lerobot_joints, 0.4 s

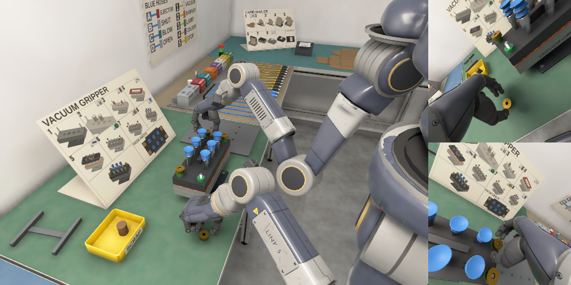R joints -26 29 47 104 -11 -89 -21, 511 -274 934, -1 0 -100, 99 -12 -1, 36, tips 15 21 124, 24 72 125, 7 73 125, -10 41 66, -21 39 60. L joints -108 4 67 107 -26 -79 38, 389 13 844, 0 0 -100, -100 0 0, 36, tips 16 -21 124, 24 -72 126, 6 -73 125, -10 -40 66, -21 -39 60. Torso joints 615. Base. Camera 194 401 1411, 32 -75 -57, -92 -40 0
{"right_j1.pos": -25.6, "right_j2.pos": 29.1, "right_j3.pos": 47.4, "right_j4.pos": 104.4, "right_j5.pos": -10.5, "right_j6.pos": -88.5, "right_j7.pos": -21.3, "right_grip.pos": 38, "right_thumb_x.pos": 14.8, "right_thumb_y.pos": 21.4, "right_thumb_z.pos": 124.2, "right_index_x.pos": 23.7, "right_index_y.pos": 72.3, "right_index_z.pos": 125.1, "right_middle_x.pos": 6.5, "right_middle_y.pos": 72.6, "right_middle_z.pos": 125.4, "right_ring_x.pos": -9.6, "right_ring_y.pos": 40.5, "right_ring_z.pos": 66.1, "right_little_x.pos": -21.2, "right_little_y.pos": 38.8, "right_little_z.pos": 59.6, "left_j1.pos": -107.8, "left_j2.pos": 3.7, "left_j3.pos": 67.2, "left_j4.pos": 107.4, "left_j5.pos": -26.5, "left_j6.pos": -79.3, "left_j7.pos": 37.9, "left_grip.pos": 38, "left_thumb_x.pos": 15.6, "left_thumb_y.pos": -21.5, "left_thumb_z.pos": 124.3, "left_index_x.pos": 24.3, "left_index_y.pos": -72.3, "left_index_z.pos": 125.6, "left_middle_x.pos": 6.5, "left_middle_y.pos": -73.1, "left_middle_z.pos": 124.8, "left_ring_x.pos": -9.7, "left_ring_y.pos": -39.8, "left_ring_z.pos": 66.0, "left_little_x.pos": -21.5, "left_little_y.pos": -39.3, "left_little_z.pos": 59.5, "t1.pos": 615.2, "forward.pos": 0.0, "left.pos": 0.0, "turn_left.pos": 0.0}

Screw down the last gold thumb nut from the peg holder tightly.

{"right_j1.pos": -6.4, "right_j2.pos": 38.2, "right_j3.pos": 42.5, "right_j4.pos": 89.9, "right_j5.pos": 11.4, "right_j6.pos": -108.2, "right_j7.pos": -68.7, "right_grip.pos": 38, "right_thumb_x.pos": 14.5, "right_thumb_y.pos": 21.2, "right_thumb_z.pos": 124.2, "right_index_x.pos": 23.6, "right_index_y.pos": 72.1, "right_index_z.pos": 125.1, "right_middle_x.pos": 6.5, "right_middle_y.pos": 73.1, "right_middle_z.pos": 125.3, "right_ring_x.pos": -9.7, "right_ring_y.pos": 40.3, "right_ring_z.pos": 66.0, "right_little_x.pos": -21.0, "right_little_y.pos": 38.8, "right_little_z.pos": 59.7, "left_j1.pos": -107.8, "left_j2.pos": 3.7, "left_j3.pos": 67.2, "left_j4.pos": 107.3, "left_j5.pos": -26.5, "left_j6.pos": -79.3, "left_j7.pos": 37.9, "left_grip.pos": 38, "left_thumb_x.pos": 15.4, "left_thumb_y.pos": -21.6, "left_thumb_z.pos": 124.4, "left_index_x.pos": 24.2, "left_index_y.pos": -72.2, "left_index_z.pos": 125.6, "left_middle_x.pos": 6.5, "left_middle_y.pos": -73.0, "left_middle_z.pos": 124.8, "left_ring_x.pos": -9.7, "left_ring_y.pos": -39.8, "left_ring_z.pos": 65.7, "left_little_x.pos": -21.3, "left_little_y.pos": -39.3, "left_little_z.pos": 59.6, "t1.pos": 615.2, "forward.pos": 0.0, "left.pos": 0.0, "turn_left.pos": 0.0}
